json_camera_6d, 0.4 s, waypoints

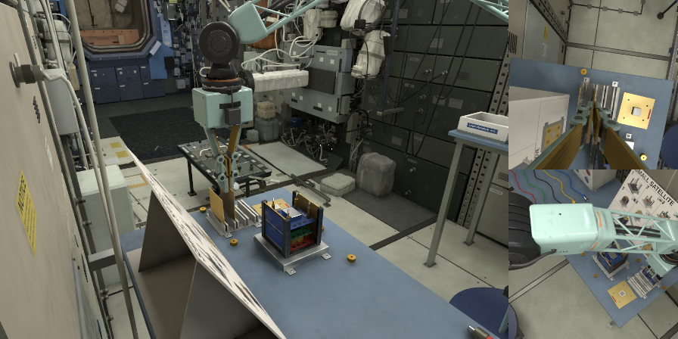R -72 34 857, 1 91 41, 86 -22 46, 1. Camera 1327, -1 -91 -42
{"arm": {"position": [-0.072, 0.034, 0.857], "rotation": [-0.503, -0.353, 0.789, 0.864, -0.215, 0.455], "gripper": 0.001}}

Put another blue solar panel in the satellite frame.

{"arm": {"position": [-0.064, -0.044, 0.815], "rotation": [-0.443, -0.365, 0.819, 0.896, -0.191, 0.400], "gripper": 0.000}}
